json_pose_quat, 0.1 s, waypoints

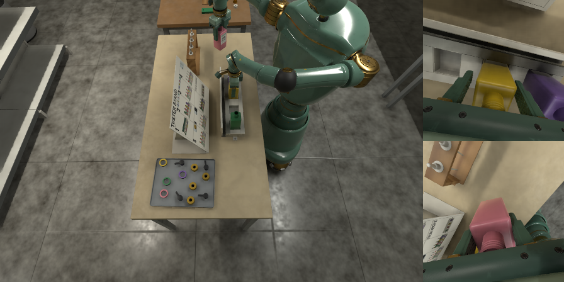R 308 -391 257, 0 0 -100, -99 -16 0, 51. L 380 -173 84, 0 0 -100, -58 -82 0, 72. Base. Camera 929 443 1071, -24 -38 -89, -81 58 -3
{"right": {"position": [0.308, -0.391, 0.257], "rotation": [0.000, -0.762, 0.648, 0.000], "gripper": 0.051}, "left": {"position": [0.380, -0.173, 0.084], "rotation": [0.001, -0.953, 0.304, 0.000], "gripper": 0.072}, "base": [0.000, 0.000, 0.000]}

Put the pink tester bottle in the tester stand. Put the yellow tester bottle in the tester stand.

{"right": {"rotation": [0.000, -0.760, 0.650, -0.001], "gripper": 0.045}, "left": {"position": [0.382, -0.174, 0.094], "rotation": [0.002, -0.952, 0.306, -0.002]}, "base": [0.000, 0.001, -0.001]}
